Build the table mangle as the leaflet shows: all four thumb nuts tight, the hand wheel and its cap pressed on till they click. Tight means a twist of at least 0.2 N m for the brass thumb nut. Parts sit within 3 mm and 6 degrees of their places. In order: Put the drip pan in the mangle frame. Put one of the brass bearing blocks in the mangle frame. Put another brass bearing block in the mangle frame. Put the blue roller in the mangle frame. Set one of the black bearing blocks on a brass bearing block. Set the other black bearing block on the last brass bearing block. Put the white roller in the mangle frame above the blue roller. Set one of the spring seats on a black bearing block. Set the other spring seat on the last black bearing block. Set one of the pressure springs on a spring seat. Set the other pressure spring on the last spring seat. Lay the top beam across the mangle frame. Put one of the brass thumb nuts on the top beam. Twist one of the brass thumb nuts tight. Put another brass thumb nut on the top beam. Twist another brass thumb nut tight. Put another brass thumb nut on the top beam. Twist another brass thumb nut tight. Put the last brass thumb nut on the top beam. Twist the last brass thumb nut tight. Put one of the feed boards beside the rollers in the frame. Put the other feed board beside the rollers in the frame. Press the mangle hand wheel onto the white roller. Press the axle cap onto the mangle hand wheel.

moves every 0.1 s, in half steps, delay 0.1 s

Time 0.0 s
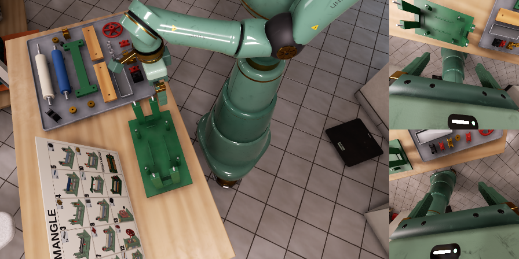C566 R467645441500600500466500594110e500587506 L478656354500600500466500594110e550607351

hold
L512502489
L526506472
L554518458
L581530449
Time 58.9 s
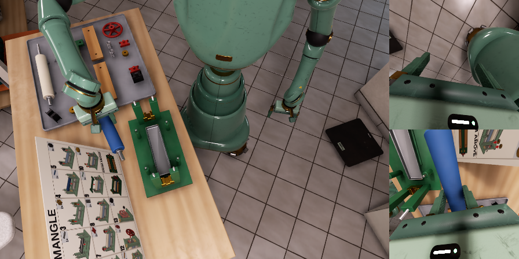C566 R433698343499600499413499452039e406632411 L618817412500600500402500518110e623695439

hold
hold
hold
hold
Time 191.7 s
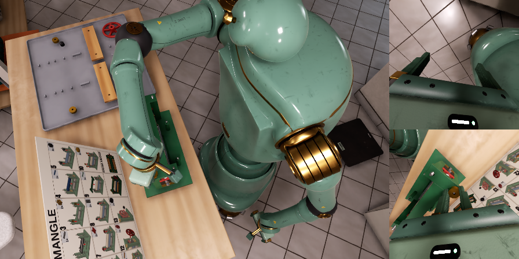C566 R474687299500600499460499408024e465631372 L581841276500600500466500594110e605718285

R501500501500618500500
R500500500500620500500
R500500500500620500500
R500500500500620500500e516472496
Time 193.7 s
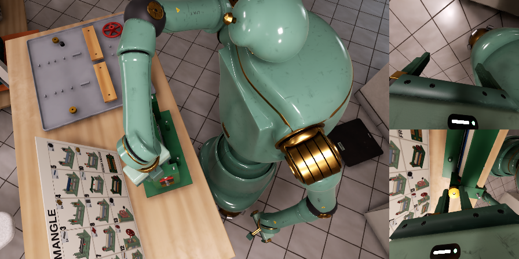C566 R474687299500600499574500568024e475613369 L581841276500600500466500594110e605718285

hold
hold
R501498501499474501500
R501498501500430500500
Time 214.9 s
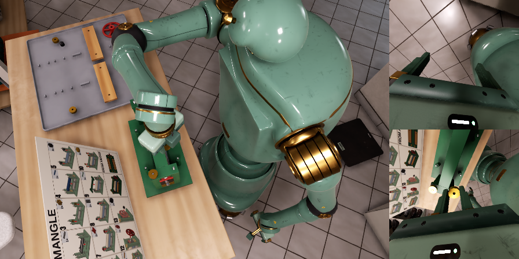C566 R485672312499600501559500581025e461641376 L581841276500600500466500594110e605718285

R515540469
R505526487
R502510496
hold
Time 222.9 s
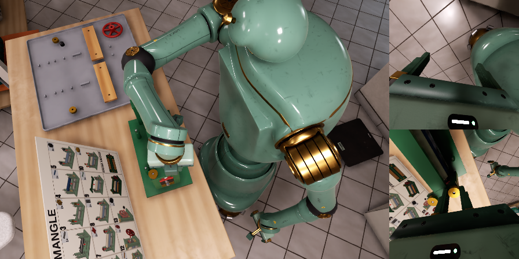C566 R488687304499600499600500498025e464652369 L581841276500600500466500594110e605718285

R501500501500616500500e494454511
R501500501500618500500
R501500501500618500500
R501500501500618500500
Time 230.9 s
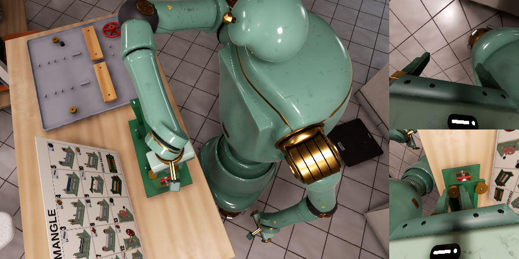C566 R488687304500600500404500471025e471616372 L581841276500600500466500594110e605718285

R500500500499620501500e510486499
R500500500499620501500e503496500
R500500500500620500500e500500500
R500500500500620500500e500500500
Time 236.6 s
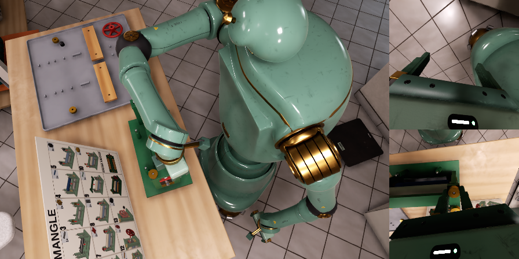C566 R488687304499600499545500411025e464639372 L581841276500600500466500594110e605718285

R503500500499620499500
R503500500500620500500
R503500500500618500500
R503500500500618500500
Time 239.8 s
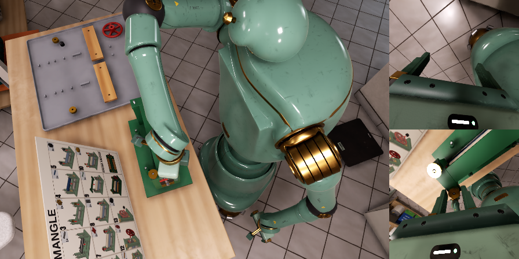C566 R488687304499600500500500600033e474612372 L581841276500600500466500594110e605718285

R500500500500380500500
R501500499501380499500
R501500501501380501500
R500500500501380501500
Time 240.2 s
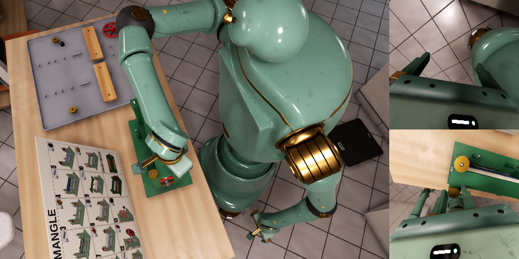C566 R488687304500600499423500564033e467623373 L581841276500600500466500594110e605718285

R501500501500380500500
R503500500500378500500
R500500500500378500500
R500500500501380501500
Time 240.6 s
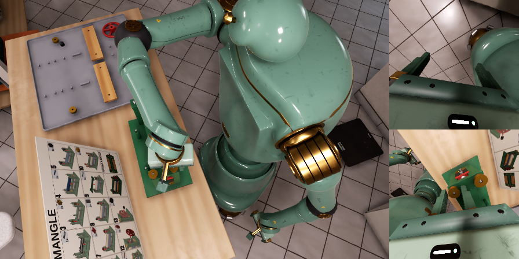C566 R488687304500600499402500483033e464633373 L581841276500600500466500594110e605718285

R500500500501380501500e497552491
R503500500501380501500
R503500500500378500500
R501498501500388500467e505548490
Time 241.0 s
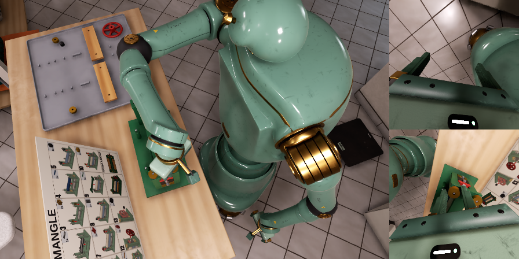C566 R488688304500600500450499413033e463644371 L581841276500600500466500594110e605718285

R500500500500428500500
hold
R500500500499496501500
R500500500499508501500
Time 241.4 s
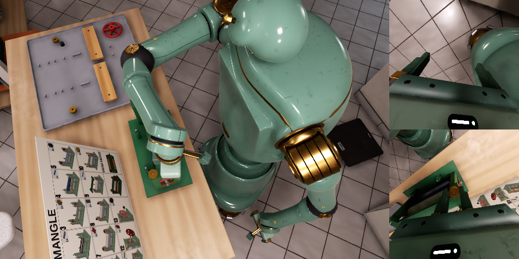C566 R488687304500600500502500400025e464651370 L581841276500600500466500594110e605718285

R500500500500550500500
R500500500500594500500
R500502500500616500500e497452508
R500500500500622500500
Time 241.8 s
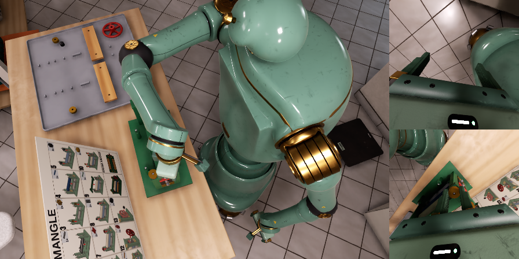C566 R488687304500600499469499405025e463646371 L581841276500600500466500594110e605718285

R500500500500622500500
R500500503500622500500e504452507
R500500503500620500500
R500500503500622500500
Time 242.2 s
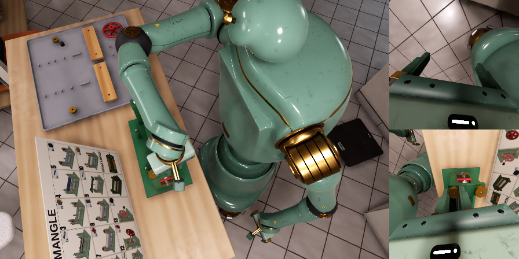C566 R488687304499600499407499463024e464635372 L581841276500600500466500594110e605718285

R500500503500622500500
R501500501500620500500
R501500501500620500500
R503500503500620500500
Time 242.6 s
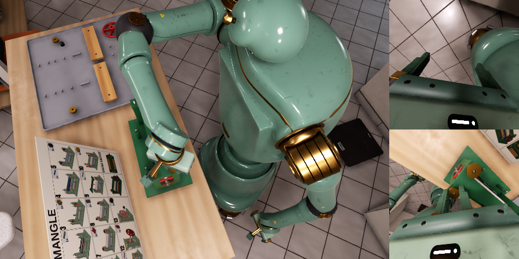C566 R488687304499600500412500547024e467624372 L581841276500600500466500594110e605718285

R503500503500620500500
R503500503500620500500
R503500503499622501500
R501500501499614501500
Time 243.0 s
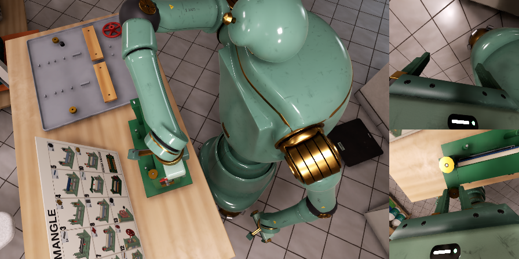C566 R488687304500600500480500598024e473613372 L581841276500600500466500594110e605718285

R501500501500574500500
hold
R503500500500504500500
hold
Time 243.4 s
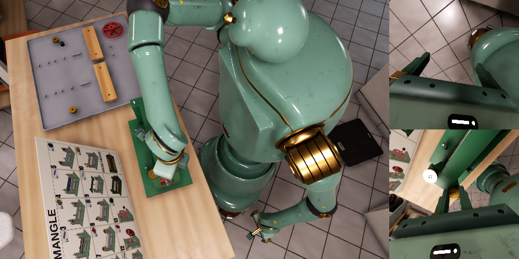C566 R488687304500600500533500594024e478607371 L581841276500600500466500594110e605718285

R503500500500500500514
R503500500500500500509
R500500500
hold
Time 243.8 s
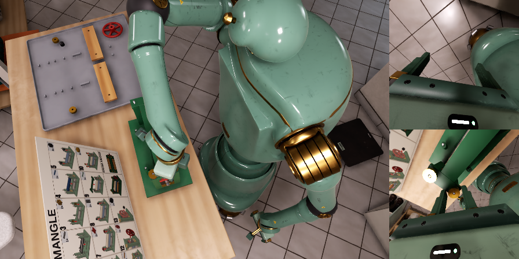C566 R489688304500600500534500594033e478607371 L581841276500600500466500594110e605718285

R500500500500492500500
R501498501500456500500
R501498501500416500500
R499500501500396500500
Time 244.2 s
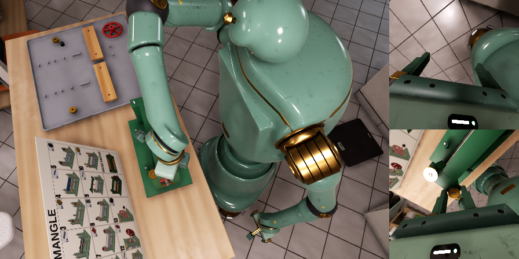C566 R489688304500600500521500598033e477609371 L581841276500600500466500594110e605718285

R500500500500400500467
R500500500500436500500
R500500500500476500500
R500500500500496500500
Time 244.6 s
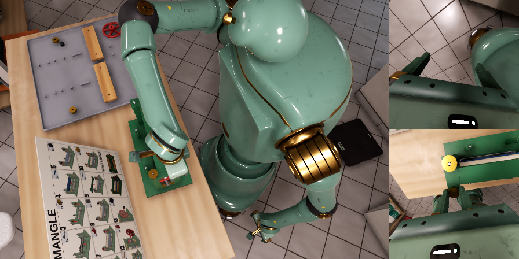C566 R488688304500600499459500591024e471617372 L581841276500600500466500594110e605718285

R501500501500506500500
R501500501500542500500
R501500501500576500500
R501500501500562500500
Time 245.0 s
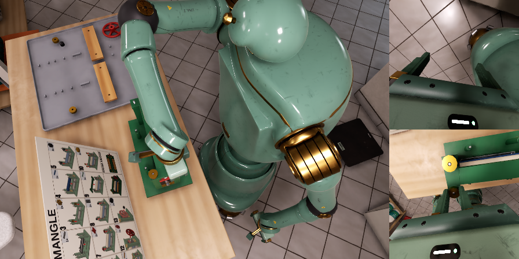C566 R488688304500600499467500594024e471615372 L581841276500600500466500594110e605718285

hold
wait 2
R500500500500502500515
R500500500500502500511
hold
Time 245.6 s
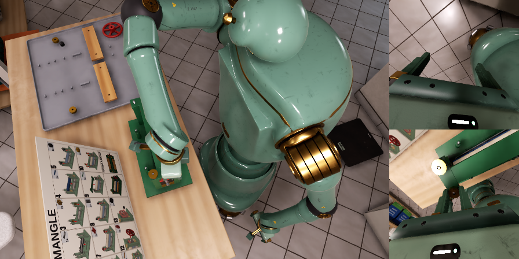C566 R488688304500600499493501600024e473612372 L581841276500600500466500594110e605718285

hold
hold
hold
R501494501
R501486501
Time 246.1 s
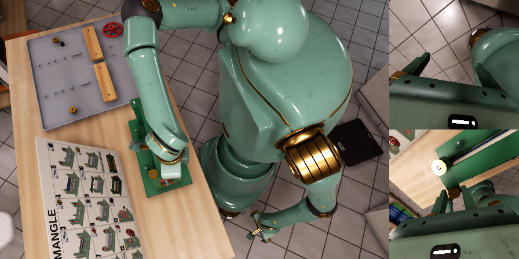C566 R488688304500600499494500600035e474612372 L581841276500600500466500594110e605718285

R501476501
R500466500
R487460515500492500500
R464456540500478500500
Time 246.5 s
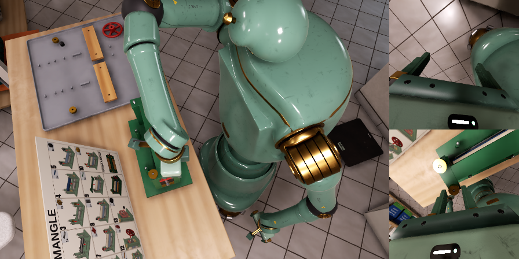C566 R488683304500600499494501600035e474610373 L581841276500600500466500594110e605718285

R440466565500458500505
R424484583500438500500
R415504594503422500497
R412514597503414500500
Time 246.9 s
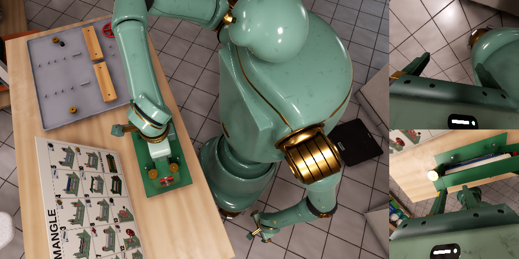C566 R480677313500600499473501596040e467610387 L581841276500600500466500594110e605718285

R412520594503410500500
R412524594503406500500
R412528594501402501500
R415530594501402501500
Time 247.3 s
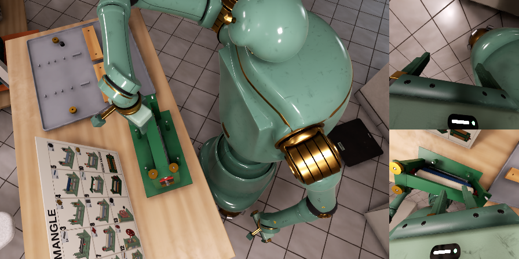C566 R460680336500600499417500556037e456623408 L581841276500600500466500594110e605718285

R415532594501402501500
R414534592503400500500e495580576
R414536592503400500500
R414540592501402501500
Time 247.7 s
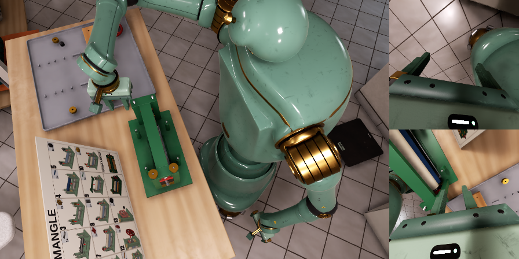C566 R443686355500600499401500488037e453639427 L581841276500600500466500594110e605718285

R415540591501404501500
R418542591501408501500
R417546590501412501500
R417550590501416501500
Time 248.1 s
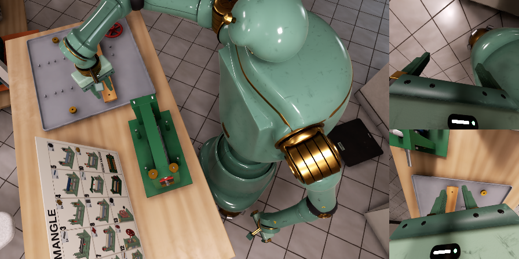C566 R426694374500600499431500428037e456653439 L581841276500600500466500594110e605718285

R424552583501426501500
R436550572501438501500
R452546554500458503500
R468540533500480503500
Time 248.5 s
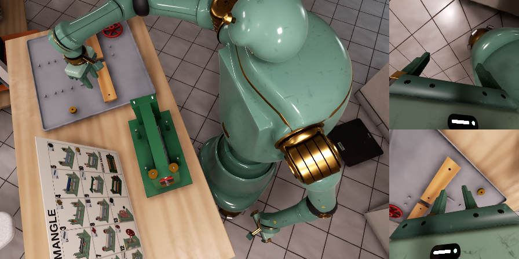C566 R410704391500600500477500403037e459663443 L581841276500600500466500594110e605718285

R484530518
hold
hold
hold
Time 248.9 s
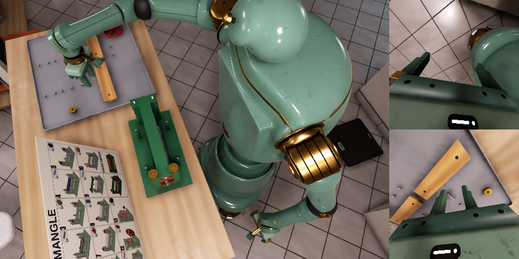C566 R406711396500600500485500401037e460667444 L581841276500600500466500594110e605718285

R500500500
hold
B499496504
B497490512
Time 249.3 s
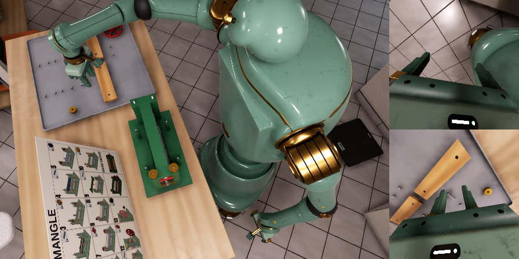C566 R406711396499600500485500401037e460667444 L581841276500600500466500594110e605718285

B496482521
B494474530
B493467538
B491461545
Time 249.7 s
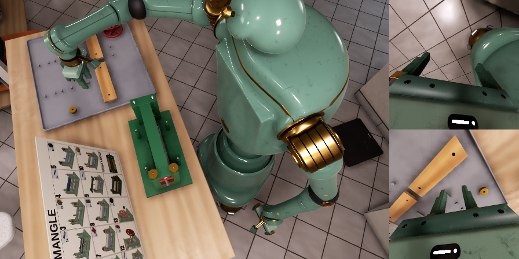C566 R403711394499600500492500400037e455667445 L585841286500600500460500591110e608718294

B490456550
B490453554
B490450557
B490449559
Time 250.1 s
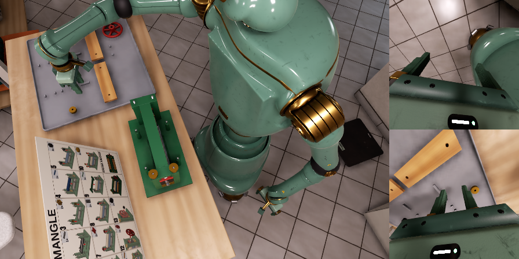C566 R397711388499600500507500400037e441667446 L593841308500600500447500585110e614718318

B489449559
B489451556
B490454553
B491457548
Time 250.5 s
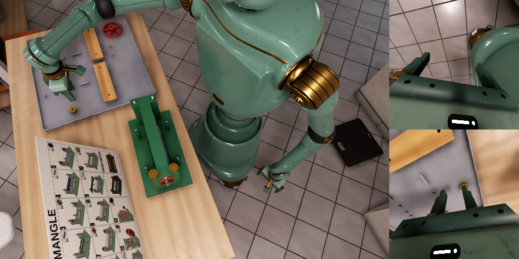C566 R391711380499600500523500403037e426667444 L598841334500600500433500574110e617718347

B492463542
B493469535
B494476528
B496484519
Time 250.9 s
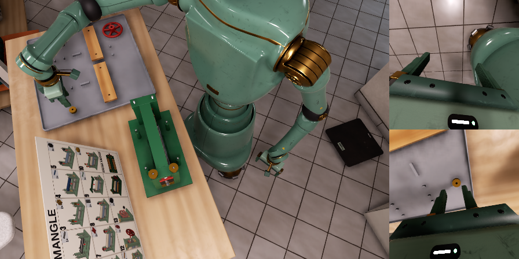C566 R388711374499600500535500406037e414667442 L599841353500600500425500566110e616718370

B498492509
hold
hold
hold
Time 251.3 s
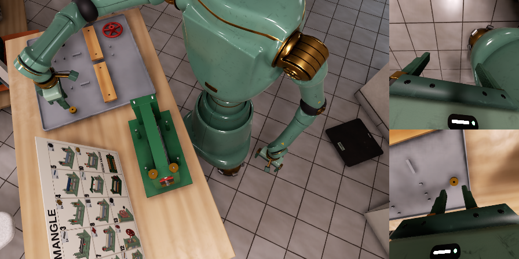C566 R387711373499600500537500407037e410667441 L599841357500600500423500564110e615718376

hold
R501514501
R504530502
R504546502
R503552500
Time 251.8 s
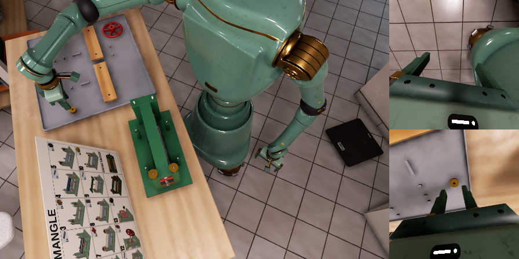C566 R388714373499600500537500407037e411668441 L599841356500600500424500564110e615718376

R500548500
R500540500
R501530501
R501520501500500500500
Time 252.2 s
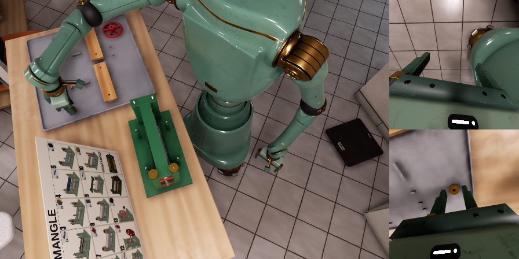C566 R388723373500600500537500407037e412673441 L599841356500600500424500564110e615718376

R500510500
hold
hold
hold
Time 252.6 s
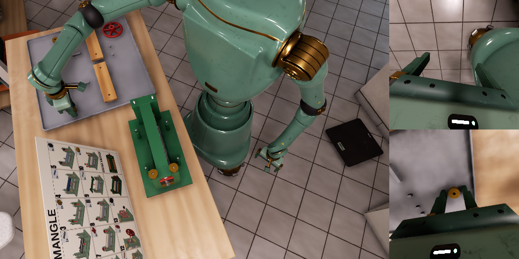C566 R388727373500600500537500407037e413675441 L599841356500600500424500564110e615718376

R501500501500500500463
hold
hold
R500498500
R500492500
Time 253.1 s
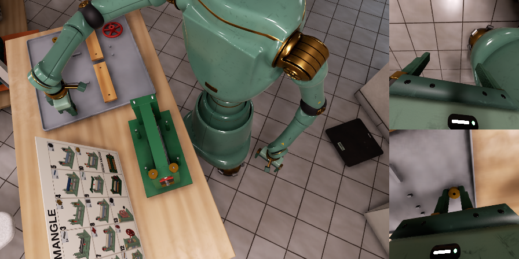C566 R388727373500600500537500407025e413675441 L599841356500600500424500564110e615718376

R500484500
R500470500
R500458500
R501444501
